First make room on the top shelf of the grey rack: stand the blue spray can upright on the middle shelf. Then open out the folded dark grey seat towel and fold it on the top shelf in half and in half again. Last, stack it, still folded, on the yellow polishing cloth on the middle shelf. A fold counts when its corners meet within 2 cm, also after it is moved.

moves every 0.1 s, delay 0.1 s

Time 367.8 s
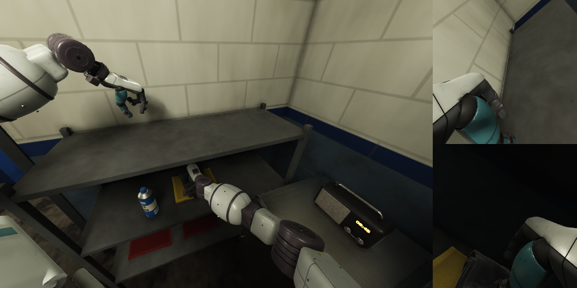C533 R460673425478580556470440574026t522526653i522591654m509554592e557617295 L415553398484596522434506425016t522467653i523416655m509446593e338543287 E525533

R499497503t500501500
R499497503
R498497504i500499500
R497494506
R496489509
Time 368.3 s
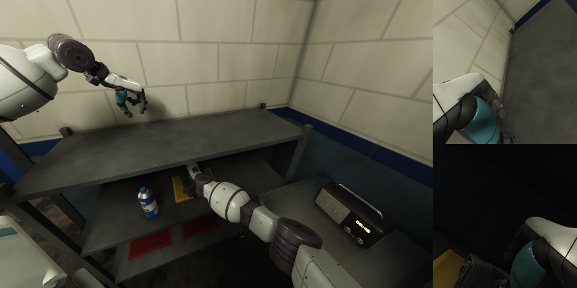C533 R459672427478580556470440574024t522527653i522589655m509554593e556615296 L415553398484596522434506425016t522467653i523416655m509446593e338543287 E525533

R497486510
R497486508501501500500
R498485505504502502500e498503499
R499484502507502503500e499513492
R501485500508502503500e500515490
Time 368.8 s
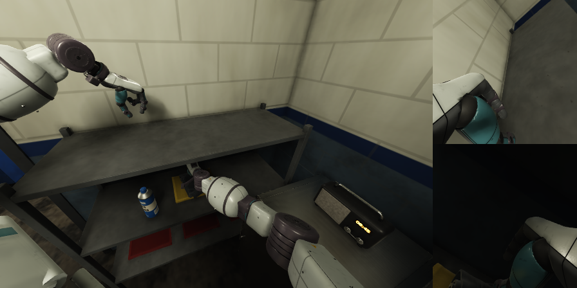C533 R457664430477578559472437572024t522527653i522589655m509554593e554612298 L415553398484596522434506425016t522467653i523416655m509446593e338543287 E525533

R500487499507502502500e500510492
R500493499504501501500e500506496
Re500503498
hold
hold
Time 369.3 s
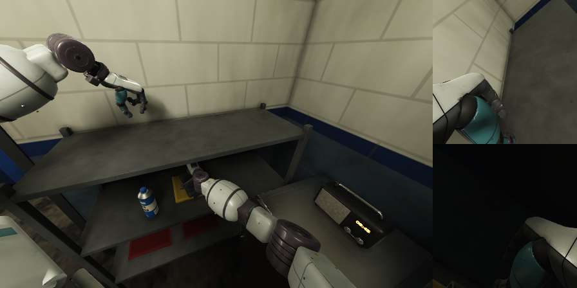C533 R457660430477572565475431568024t522527653i522589655m509554593e554617295 L415553398484596522434506425016t522467653i523416655m509446593e338543287 E525533

R501502496498500498500i501497500
R503504491496500494500i500499500
R505507486494499490500t500505500i501494499m500500499
R507511481491499488500t500500501i500498500m499500500
R508512479489499486500t500503500
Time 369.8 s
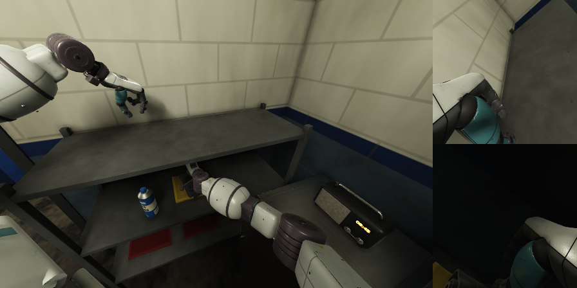C533 R459662426484578560468438572020t522529653i523585654m509554593e558612298 L415553398484596522434506425016t522467653i523416655m509446593e338543287 E525533

R508513479489499485500t500505499i500495499m500500499e512477512
R506512480489499485500t500502500i500501500m501500500e506486507
R505512480488499485500i500501500e501490506
R504510483488499485500m500500501e496490506
R502509485489499485500e490493505
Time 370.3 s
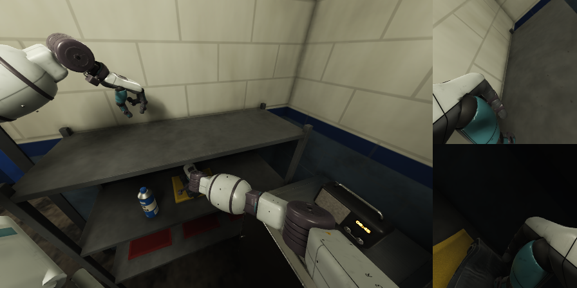C533 R464669415505590544454463581018t522531653i523585655m509554593e564603302 L414552398484596522434506425016t522467653i523416655m509446593e338543287 E525533

R500509486489499486500e485496504
R501509488489500486500e483499503
R501508490490500487500e481503501
R499507492492499488500e480506499
R500504496494499491500e484502500
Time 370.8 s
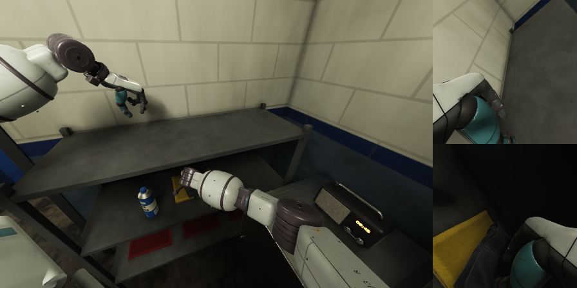C533 R466674407528592527447491584018t521531653i523585655m509554593e557602304 L414553398484596522434506425016t522467653i523416655m509446593e338543287 E525533

R500505496496500495500
R501507496
R501508496
R501510498
R500510500
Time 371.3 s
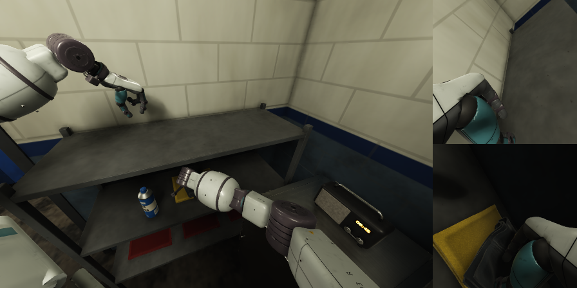C533 R466677405533591523446498584018t521531653i523585655m509554593e552604303 L414553398484596522434506425016t522467653i523416655m509446593e338543287 E525533

hold
R500502500
hold
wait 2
Ri499501501
hold
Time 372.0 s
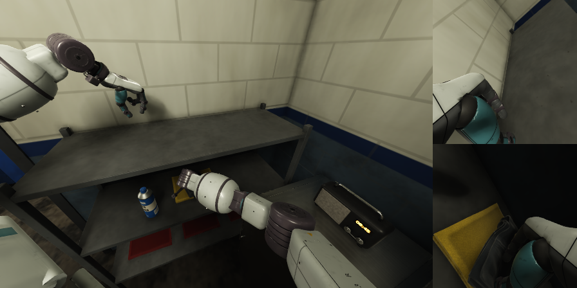C533 R466679405533591523446498584018t521531653i522585655m509554593e552605303 L415553398484596522434506425016t522467653i523416655m509446593e338543287 E525533

Rt500501500i499500500
Rt500505500i501496500
Ri501493500
Rt500505500
Rt500505500i501492500
Rt500505500i501492500
Rt500505500i501492500
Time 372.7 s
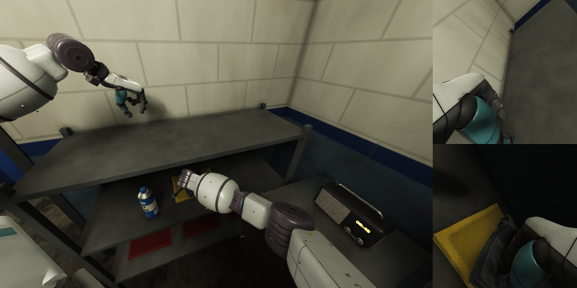C533 R466679405533591523446498584010t521536654i523579656m509554593e552605303 L415553398484596522434506425016t522467653i523416655m509446593e338543287 E525533

Rt500506499i501492499
Rt500506499i501491499
Rt500506500i501492499
Ri501493499
Rt500505500i501494499
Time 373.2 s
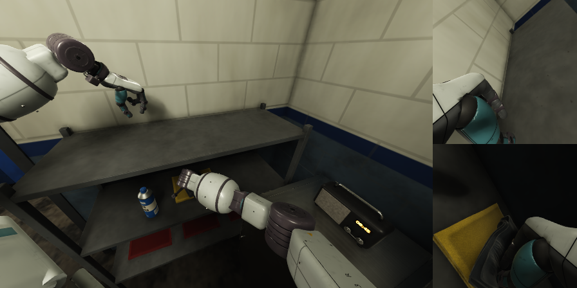C533 R466679405533591523446498584000t521543653i525568656m509554593e552605303 L415553398484596522434506425016t522467653i523416655m509446593e338543287 E525533

Rt501506500i501495499
Rt501507499
Rt501509497i501491497m500500499
Rt502519493i503480492m500500496
Rt503528488i505471487
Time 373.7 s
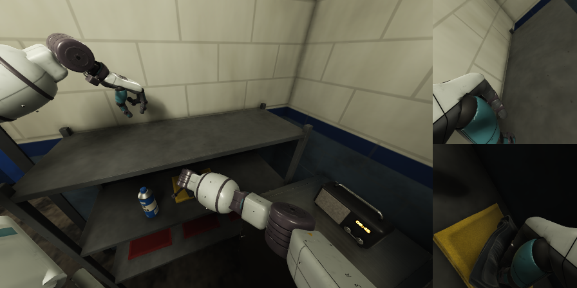C533 R466679405533591523446498584000t521545654i525565655m509554592e552605303 L415552398484596522434506425016t522467653i523416655m509446593e338543287 E525533

Rt504531487i506469485m500500496
Ri506469486m500500496
Rm500500496
Rm500500496
Rt504532487m500500496
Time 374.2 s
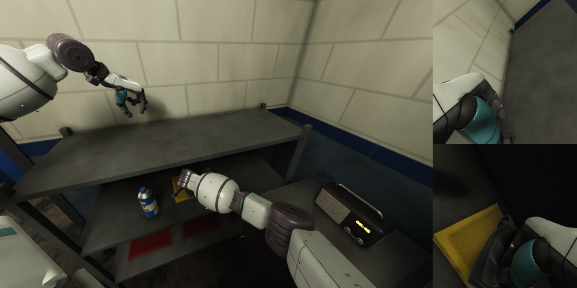C533 R466679405533591523446498584000t521545654i525564655m509554586e552605303 L415552398484596522434506425016t522467653i523416655m509446593e338543287 E525533

Rm500500496
Ri506470485m500500496
hold
Rm500501498
Ri506469485
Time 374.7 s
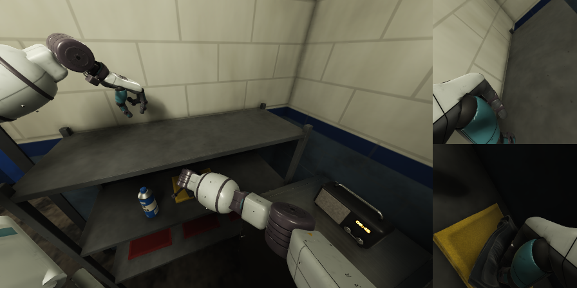C533 R466679405533591523446498584000t521546654i525565655m509555579e552605303 L415552398484596522434506425016t522467653i523416655m509446593e338543287 E525533

Rm500501499
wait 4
R500499500503500501500
R501498499507500504500
R502498497510500507500
R503498496513500509500e524517487
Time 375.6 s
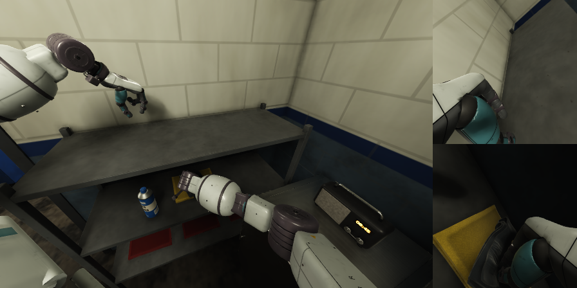C533 R466679405530591529447491584000t521546654i525565655m509556579e554607302 L415553398484596522434506425016t522467653i523416655m509446593e338543287 E525533

R503496496515500509500e523520484
R503497496516500510500e521524480
R502497497517500510500e517528477
R502498497517500510500
R502497496517500511500
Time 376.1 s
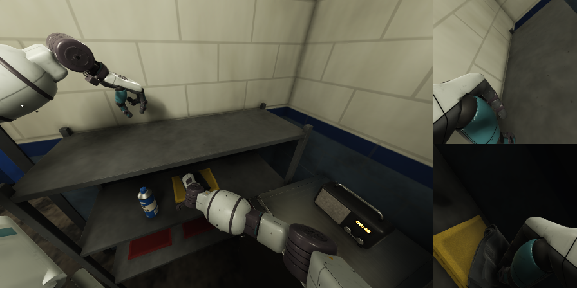C533 R466676404515583553451460577000t521547654i525565655m509556579e565618293 L414552398484596522434506425016t522467653i523416655m509446593e338543287 E525533

R503497496517500511500
R503498496516500510500e502527472
R502499496515500509500t504530488e499523476
R502499498512500507500
R501502498509500505500
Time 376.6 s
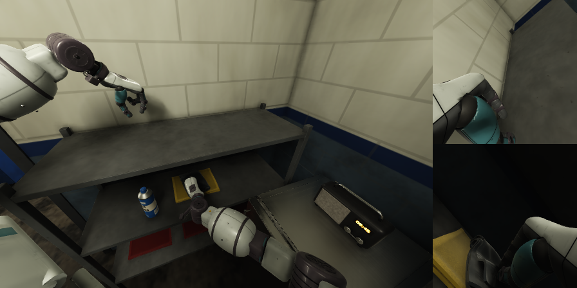C533 R467674403502568573460433563000t521547653i525565655m509556579e568632279 L414552398484596522434506425016t522467653i523416655m509446593e338543287 E525533

hold
hold
hold
hold
R500500499
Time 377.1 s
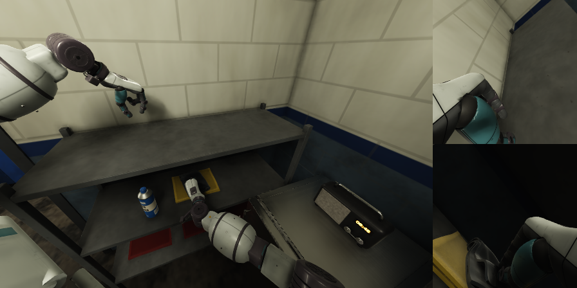C533 R467674403500563577462428559000t521547653i525565655m509556579e567636276 L414552398484596522434506425016t522467653i523416655m509446593e338543287 E525533

hold
R500500500498500499500
R499501501495500497500
R499501503491500494500
R498502504487500492500
R497502504485500491500
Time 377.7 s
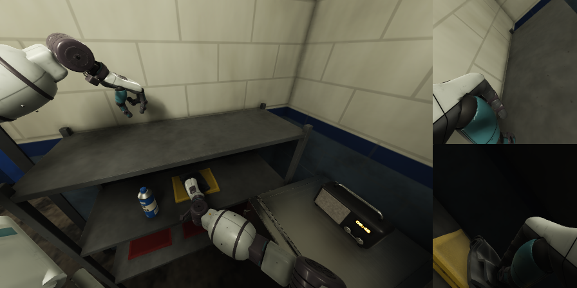C533 R467675403503568573459434563000t521547653i525565655m509556579e567633278 L414552398484596522434506425016t522467653i523416655m509446593e338543287 E525533

R497502503484500490500
R498502502483500489500e496468530
R498501503483500490500
R498501503483500490500
R497501502483500490500
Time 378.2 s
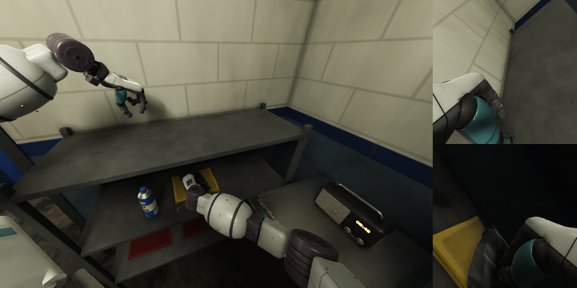C533 R467677404517584552450462578000t521548653i525564655m509556579e565619292 L414552398484596522434506425016t522467653i523416655m509446593e338543287 E525533

R497500502483500490500
R498501502484500491500e479473519
R498500502487500493500
R499500502491500495500
R499501500495500497500
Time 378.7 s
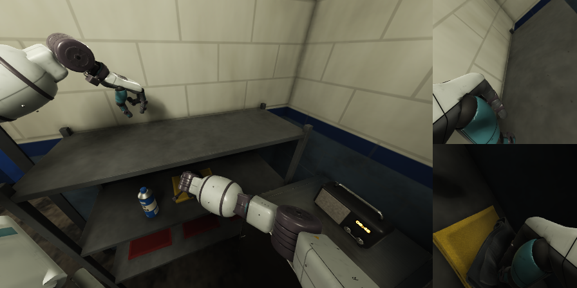C533 R467678405532591528446493584000t521548653i525564655m509556579e555606302 L415553398484596522434506425016t522467653i523416655m509446593e338543287 E525533

R500499500498500499500
hold
hold
hold
Rt504525490i505473488m500500501
Rt502509496i501493497m500499506
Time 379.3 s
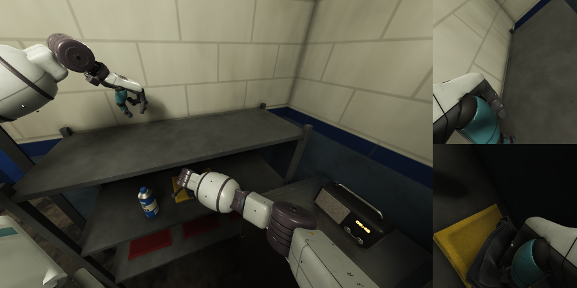C533 R466678405534591523446498584000t521548653i525564655m509556579e553605303 L415553398484596522434506425016t522467653i523416655m509446593e338543287 E525533

Rt501490500i498515501m500498510
Rt501483500i497521500m500500508
Rt501481500i497522499m500501508
Rt500489500i498512499m500499504
Rt500497500i500503500m500499504
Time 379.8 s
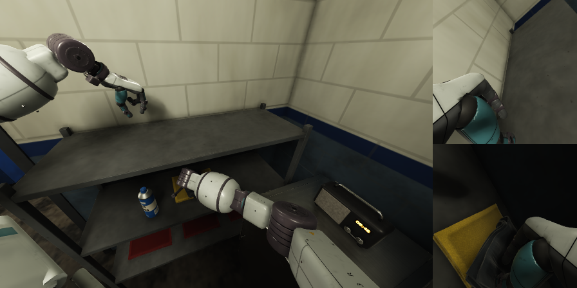C533 R466678405534591523446498584015t521533653i523583655m509555589e553605303 L415553398484596522434506425016t522467653i523416655m509446593e338543287 E525533

hold
Rt500501500
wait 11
R499503502
R499506504
R499508503
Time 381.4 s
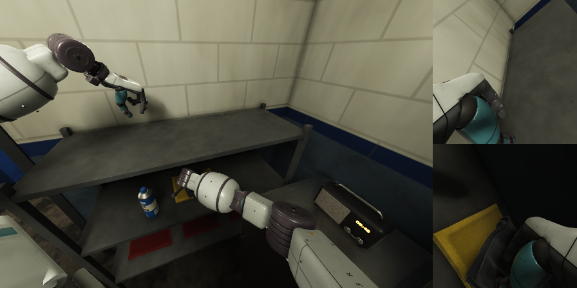C533 R466678405534591523446498584019t521530653i523586655m509554593e553605303 L415553399484596522434506425016t522467653i523416655m509446593e338543287 E525533

R499508501
hold
R500503500
hold
Ri499500500
R500501500
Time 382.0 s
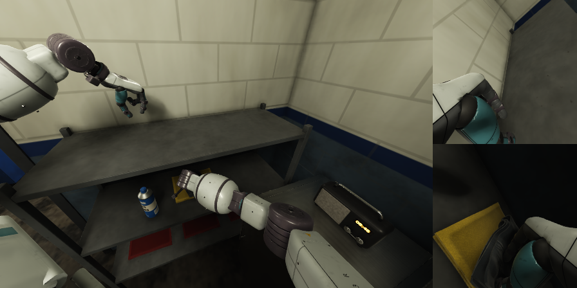C533 R466681406534591523446498584019t521530653i522585655m509554593e551606303 L415553399484596522434506425016t522467653i523416655m509446593e338543287 E525533

Rt501501501
hold
R500502500
R500504500t502501500
hold
R500504501
R500504501
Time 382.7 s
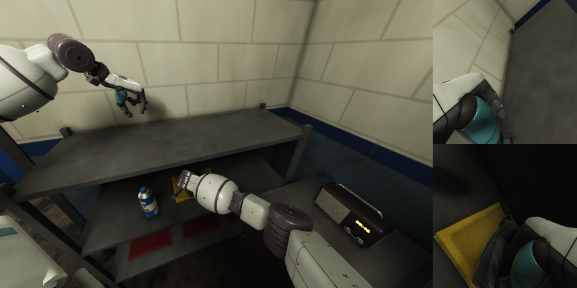C533 R466681406534591523446498584018t521531654i522585655m509554593e551606303 L415553399484596522434506425016t522467653i523416655m509446593e338543288 E525533

hold
Rt502500499
hold
Rt502503500i500498500
Rt501504500i501495500
hold
Rt501505500i501494500
R501503500i501494500
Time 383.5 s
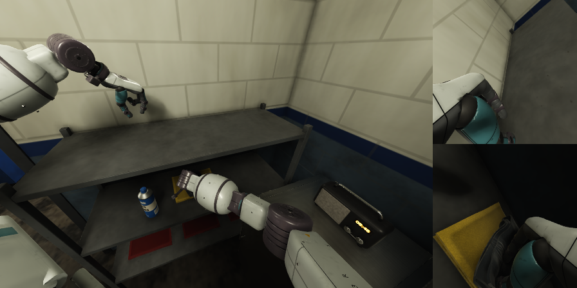C533 R466681406534591523446498584015t520533653i523583655m509554593e550606303 L415553399484596522434506425016t522467653i523416655m509446593e338543288 E525533

Ri501493500
Rt501505500i501492500
Rt501505500i501491499
Rt501506500i501496499
Rt501507500
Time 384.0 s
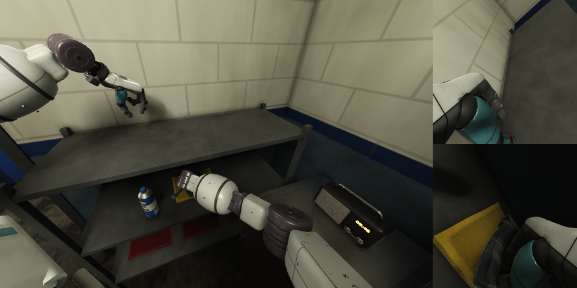C533 R466681406534591524446498584009t520536654i523577656m509554593e550606303 L415553399484596522434506425016t522467653i523416655m509446593e338543288 E525533

Rt502511497i502486496m500500498
Rt503521493i504475492m500499496
Rt504529489i506467487
Rt504526490i505472488m500500496
Rm500500496
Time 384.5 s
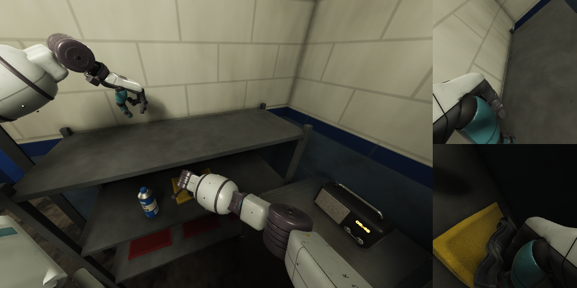C533 R466681406534591524446498584000t520542652i524571654m509553590e550606303 L415553399484596522434506425016t522467653i523416655m509446593e338543288 E525533

Rm500500496
Rt504524491i504473488m500500496
Rm500500496
Ri504472488m500500496
Rm500500496
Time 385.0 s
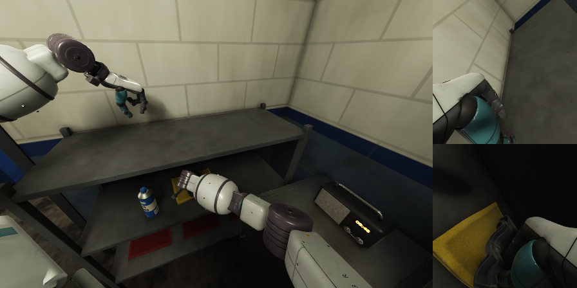C533 R466681406534591524446498584000t520543652i524570654m509554584e550606303 L415553399484596522434506425016t522467653i523416655m509446593e338543288 E525533

Rt505525491m500501497
Ri503472488
Rm500502499
hold
Rt504527490i504472487m500501499
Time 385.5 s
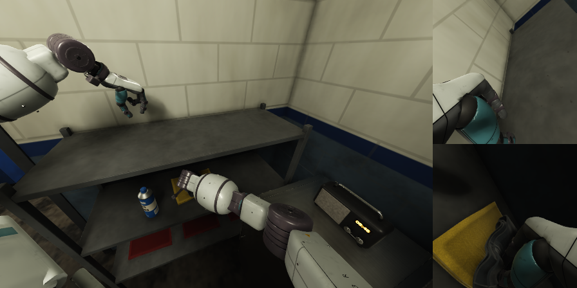C533 R466681406534591524446498584000t520543652i525569655m509555579e550606303 L415553399484596522434506425016t522467653i523416655m509446593e338543288 E525533

hold
hold
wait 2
R502503499502500502500
R502501498506500504500
R503500497510500506500e521512492
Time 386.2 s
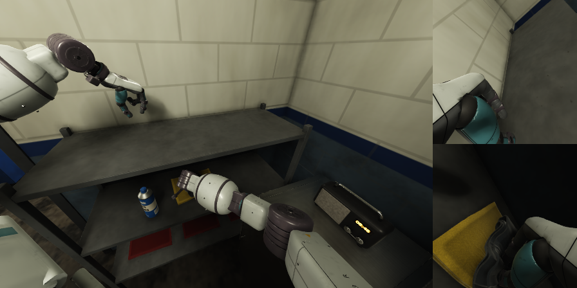C533 R466681406533591525446496584000t520543652i526569655m509556578e552607302 L415553399484596522434506425016t522467653i523416655m509446593e338543287 E525533

R504498497513500508500
R503497497515500510500
R503496497516500510500
R503496496517500510500
R503496496517500511500
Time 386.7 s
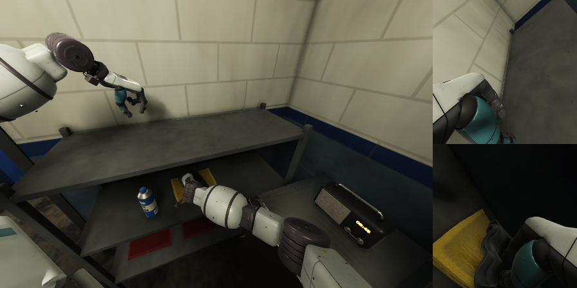C533 R466679405520587545449470581000t519544652i526569655m509556578e562616295 L414552398484596522434506425016t522467653i523416655m509446593e338543287 E525533

R502497496517500511500e510528473
R502497496517500510500
R502498496517500509500i503471487
R502500496515499509500
R502499497512499507500
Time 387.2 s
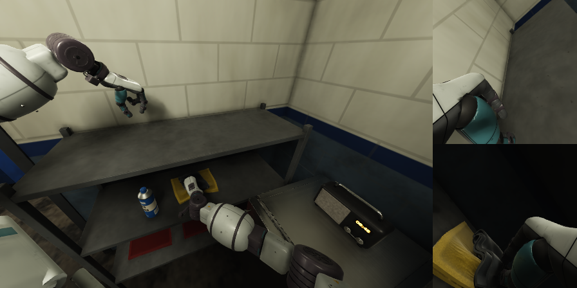C533 R467676404506573568458440568000t518545652i526569655m509556578e567630281 L415552398484596522434506425016t522467653i523416655m509446593e338543287 E525533

R502500498509500505500
R501501499505500503500
hold
Rt507525491
hold
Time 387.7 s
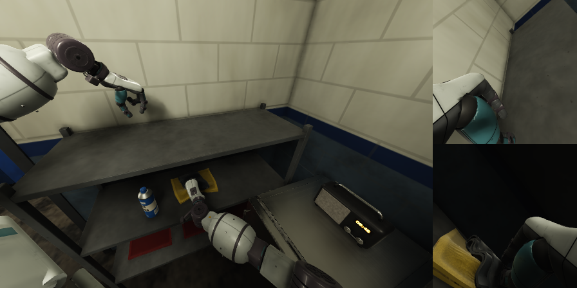C533 R467675403500564577462429559000t517545652i526569655m509556578e566636275 L414552398484596522434506425016t522467653i523416655m509446593e338543287 E525533

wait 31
Rt507525491
hold
hold
Ri504471487
hold
hold
Rt508526491i506471487
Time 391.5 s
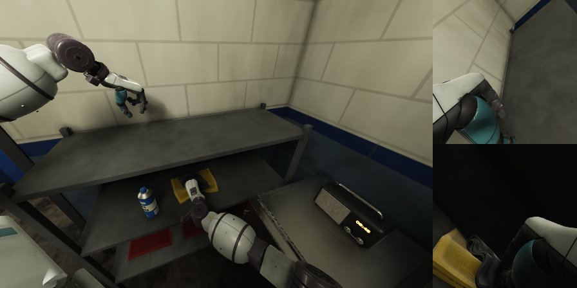C533 R467676403500564577462429559000t516545652i524568655m509556578e566636275 L415553398484596522434506425016t522467653i523416655m509446593e338543287 E525533

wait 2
Ri506470487
R500500500501500500500
R500499499502500501500t508527490
R500499499504500503500i506470487
R501499499507500505500
R502498498510500506500
R502498497511500506500
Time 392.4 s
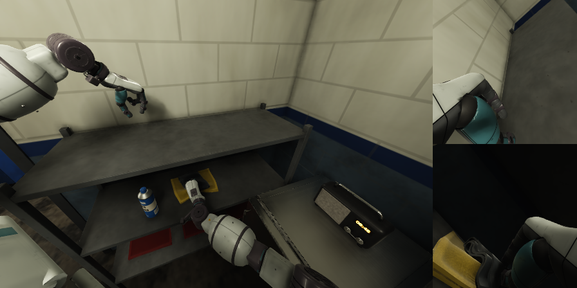C533 R467675403497559581465424555000t516544652i525567656m509556578e565638273 L415553398484596522434506425016t522467653i523416655m509446593e338543287 E525533

R501498497510500506500t509528490i506470487
R501499499508500505500
R501499499506500504500
R501500499504500502500t509529489i506470486
hold
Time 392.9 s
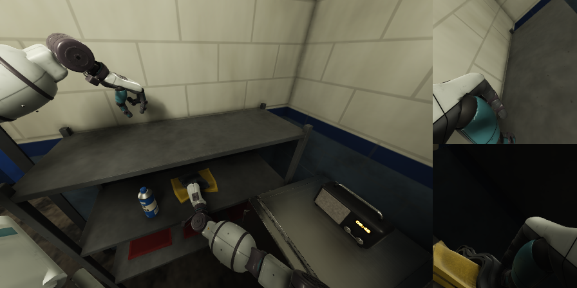C533 R468674402492546589473413542000t515544652i525566656m509556578e563640271 L415552398484596522434506425016t522467653i523416655m509446593e338543287 E525533

hold
hold
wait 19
R501500497
R502500494
R503501493e507500498
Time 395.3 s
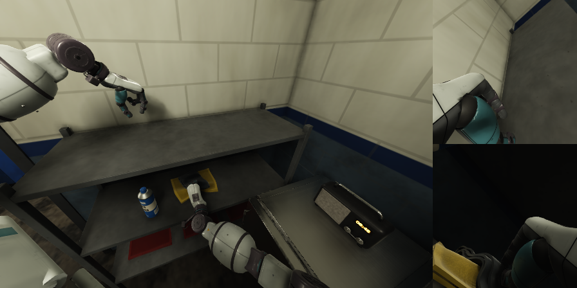C533 R468674401492544589473413541000t515544652i525566655m509556578e563640271 L415553398484596522434506425016t522467653i523416655m509446593e338543287 E525533

R504500493
R504500493
R503501493
hold
hold
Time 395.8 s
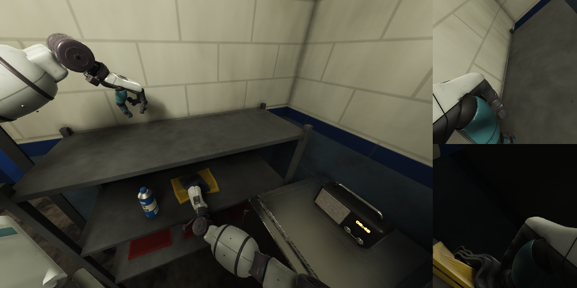C533 R470674398492544589473413541000t515544652i525566655m509556578e567641269 L415553398484596522434506425016t522467653i523416655m509446593e338543287 E525533

hold
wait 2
R500500499
Rt509528490i506471487
Rt508518494i503483493m500499504
R500499499t507500499i500503499m500500507
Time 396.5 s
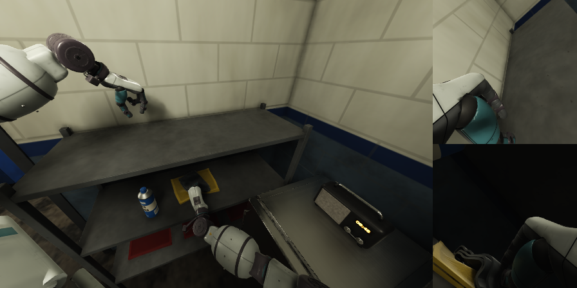C533 R470674397492544589473413541000t515544652i525566655m509556578e567641268 L415553398484596522434506425016t522467653i523416655m509446593e338543287 E525533

Rt506489501i498514499m500497511
R501499499t507488501i498518499m500499510
R501498499t504489501i498517499m500500503
Rt501496500i499507500m500501503
R500499499i500500501
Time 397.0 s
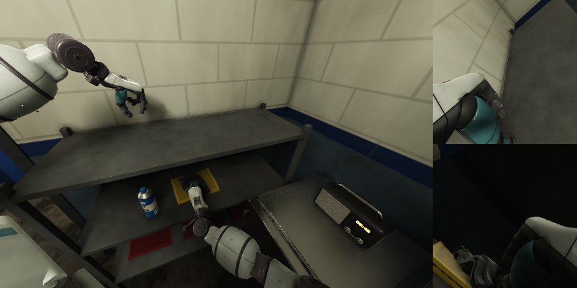C533 R470674397492544589473413541016t522533653i523584654m509554591e568641268 L415553398484596522434506425016t522467653i523416655m509446593e338543287 E525533

R500499499t499501500
R500499499i500498500
R501499499
R501499498
hold
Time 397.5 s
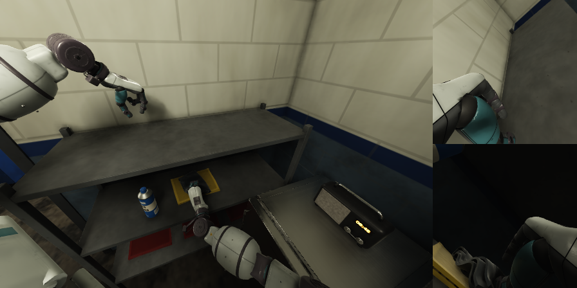C533 R470673396492544589473413541016t521532653i523584655m509554592e568641268 L415553398484596522434506425016t522467653i523416655m509446593e338543287 E525533

hold
hold
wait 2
R501494498
R502489496
R503488498498500501500
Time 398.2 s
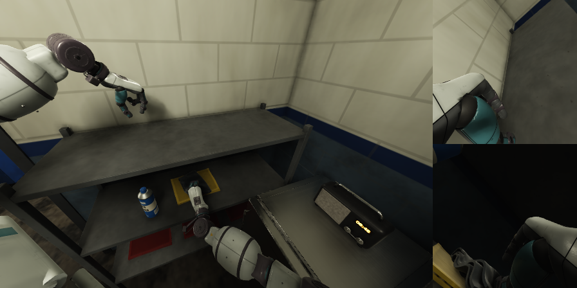C533 R471671395492544589473413541016t521532653i523584655m509554592e569642267 L415553398484596522434506425016t522467653i523416655m509446593e338543287 E525533

R502490502496499501500
R500490507492497502500
R499489511488496503500e509491509
R499487515486495504500e510485516
R496486519485495504500
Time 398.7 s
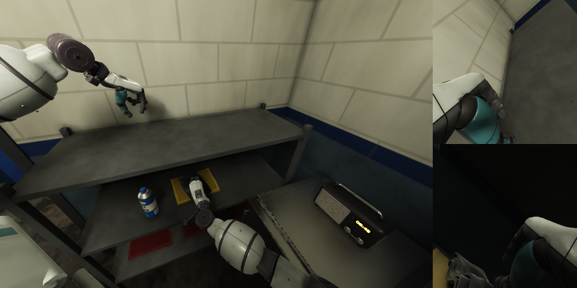C533 R471666398487556582475418551016t521532653i523584655m509554592e573640268 L414552398484596522434506425016t522467653i523416655m509446593e338543287 E525533

R493487529487495504500
R488489537490496503500e489472535
R485492540492497502500e485464541
R485493539493498501500e482464539
R490494532495499501500e483473528
